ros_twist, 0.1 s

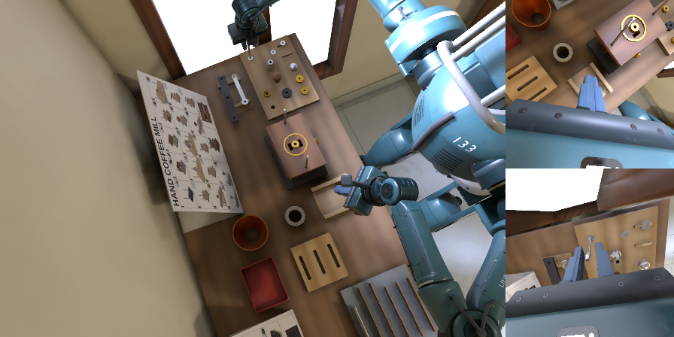R 393 -559 101, 1 -14 -99, -100 0 0, 20. L 350 9 186, 36 -41 -84, -74 -67 1, 0. Base. Camera 576 215 1241, -3 -31 -95, -93 37 -9

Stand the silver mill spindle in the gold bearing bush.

right_twist: {linear: {x: 0.001, y: -0.001, z: -0.015}, angular: {x: 0.00, y: 0.00, z: 0.00}}
right_gripper: {position: 0.020}
left_twist: {linear: {x: 0.000, y: 0.000, z: 0.000}, angular: {x: 0.00, y: 0.00, z: 0.00}}
left_gripper: {position: 0.001}
cmd_vel: {linear: {x: 0.000, y: 0.000}, angular: {z: 0.00}}
